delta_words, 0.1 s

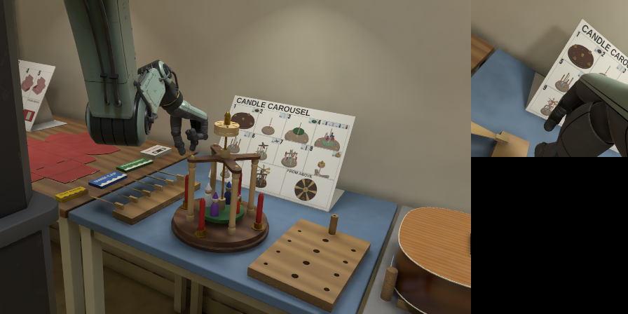R -117 385 1138, 5 100 4, 67 -6 74, 10, tips 19 35 149, 21 76 150, 8 52 90, -13 49 80. Base. Camera 527, 2 34 94, 100 -7 0

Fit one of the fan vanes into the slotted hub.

R left 17 down 34 away 28 tipaway 1 ccw 2 open 1i500500501m500500500r500500500 B500500500
